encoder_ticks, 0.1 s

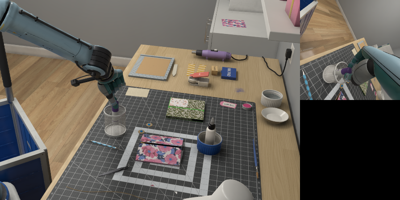R joints -80 -7 15 117 52 41 -119, 233 518 134, 13 30 -95, -92 39 0, 9, tips 18 38 148, 18 76 148, 7 54 74, -12 51 67, -26 50 60. Camera 1239 8 814, -72 47 -51, 54 84 3
1135,1967,2213,3381,2644,2518,688,9,18,38,148,18,76,148,7,54,74,-12,51,67,-26,50,60

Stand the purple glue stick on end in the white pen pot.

1136,1978,2228,3398,2685,2493,635,0,18,48,145,19,67,146,7,54,74,-12,51,67,-25,49,61
